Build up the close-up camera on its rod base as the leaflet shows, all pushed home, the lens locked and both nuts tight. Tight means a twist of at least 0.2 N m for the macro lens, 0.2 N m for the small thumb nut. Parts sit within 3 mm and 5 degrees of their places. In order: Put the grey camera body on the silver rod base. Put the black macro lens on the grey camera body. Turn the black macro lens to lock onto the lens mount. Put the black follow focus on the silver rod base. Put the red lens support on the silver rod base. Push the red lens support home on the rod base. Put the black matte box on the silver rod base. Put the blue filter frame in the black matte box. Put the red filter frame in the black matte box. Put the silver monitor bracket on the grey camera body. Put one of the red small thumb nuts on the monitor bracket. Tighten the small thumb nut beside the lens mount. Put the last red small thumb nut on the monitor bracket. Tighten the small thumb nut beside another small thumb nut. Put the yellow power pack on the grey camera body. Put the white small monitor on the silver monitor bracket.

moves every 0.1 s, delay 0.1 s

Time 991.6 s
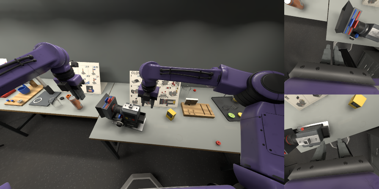C545 R507607337501600501596500473039e584547303 L420591337500600500599500487012e376551267

B500500497
B502500488
B504500475
L502500501 B505500462
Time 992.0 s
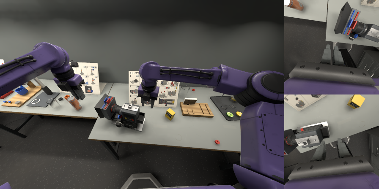C545 R507607337501600501596500473039e583547304 L420591337500600500599500487012e377551266

L503500502 B506500450
R503500501 B508500440
B509499432
L501500501 B510499427
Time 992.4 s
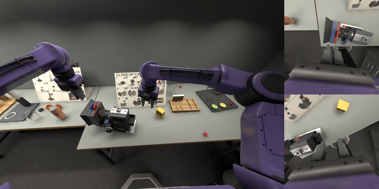C545 R507607337501600501596500473039e582546305 L420591337500600500599500487012e376551263

R501500499 B511499423
B511499422
L501500500 B510499422
B510499426
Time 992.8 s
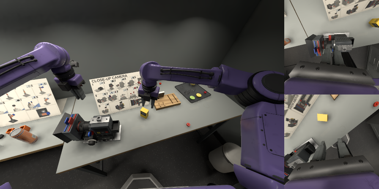C545 R507607337501600501596500473039e582546304 L420591337500600500599500487012e376551262

L501499498 B509499432
B508499440
B507500449
B506500461
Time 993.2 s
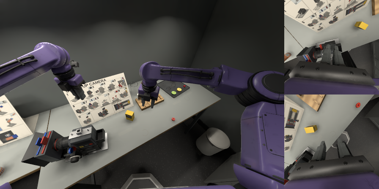C545 R507607337500600501596500473039e582546304 L420591337500600500599500487012e376551264

L498500499 B504500473
R498500500 B502500486
L497500498
L498499498
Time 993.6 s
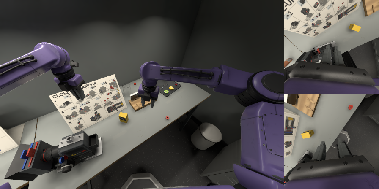C545 R507607337500600501596500473039e584546303 L420591337500600500599500487012e376551266

R499499499
hold
hold
hold
